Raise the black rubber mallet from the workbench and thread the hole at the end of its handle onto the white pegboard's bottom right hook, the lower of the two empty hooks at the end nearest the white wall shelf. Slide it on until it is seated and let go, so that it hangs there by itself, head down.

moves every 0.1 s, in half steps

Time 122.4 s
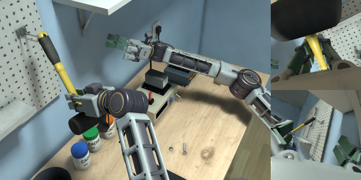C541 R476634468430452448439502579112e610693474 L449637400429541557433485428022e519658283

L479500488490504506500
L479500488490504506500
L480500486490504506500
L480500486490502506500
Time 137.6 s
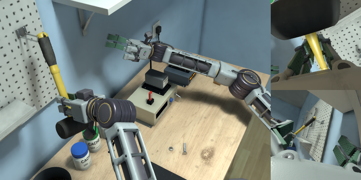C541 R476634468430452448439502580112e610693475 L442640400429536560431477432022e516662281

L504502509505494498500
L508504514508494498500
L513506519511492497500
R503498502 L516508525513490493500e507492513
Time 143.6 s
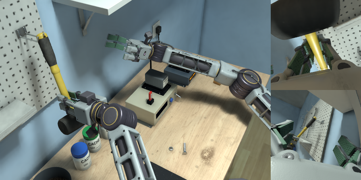C541 R476634468430452448439502580112e610692474 L440645408425523562435485426022e517661282

R501498498 L482494487491502508500
L484494488492502509500
L485492489492500509500
L489494491
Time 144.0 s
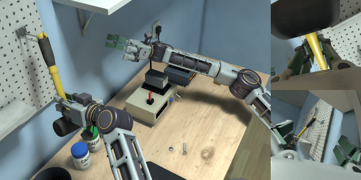C541 R476634468430452448439502580112e610692474 L437644406426523563433479429022e516662281

L491494495
hold
hold
L496496503501498503500
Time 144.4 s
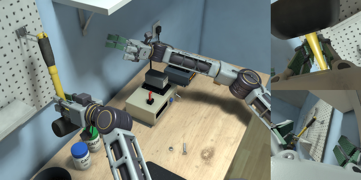C541 R476634468430452448439502580112e610692474 L437644405425523562433478429022e516662281

L500498509503496502500
L503502515508496502500
L504504521511494501500
L505506524512494500500
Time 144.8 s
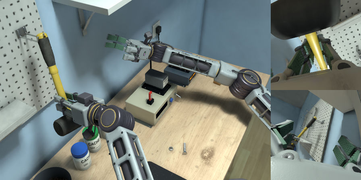C541 R476634467430452448439502580112e610692474 L437645407424521561436480426022e516661282

R502498501 L506506526513496498500
L506506526513498498500
L507506529513498498500
L507506529513498498500
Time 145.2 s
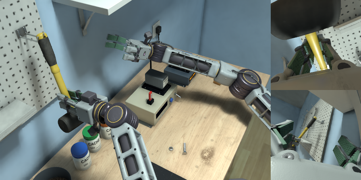C541 R476634467430452448439502580112e610692474 L439646412421516559439488421022e517661285

L507506529511500497500
R504498500 L505504528511500497500
L505504528511500497500e500498525
L507504529512500495500
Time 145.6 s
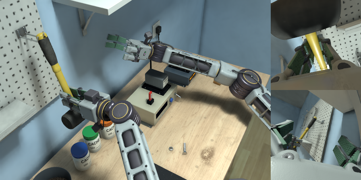C541 R476634467430452448439502580112e610692474 L440647416419513557442495419022e517660289

L506504526509502496500
L502504522506502497500
R501498498 L503504520506502497500
hold
